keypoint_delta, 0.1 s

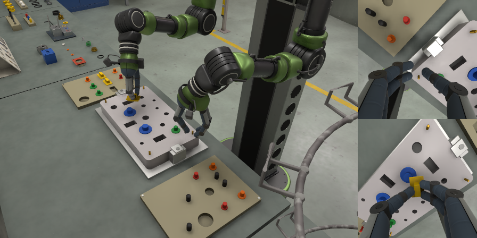R -156 561 822, 0 100 1, 6 -1 100, 8, tips 0 -13 145, 12 12 146, -12 12 147. L 42 574 647, 1 100 -1, -96 1 27, 15, tips 0 17 145, 12 -16 146, -12 -16 146. Base. Camera 668, 0 64 77, 100 0 0

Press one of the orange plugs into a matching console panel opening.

R530500452506499507497499491t500505498i500495498m500495498 L525501473496499501505499499t500500500i500499500m500499501 B500500500
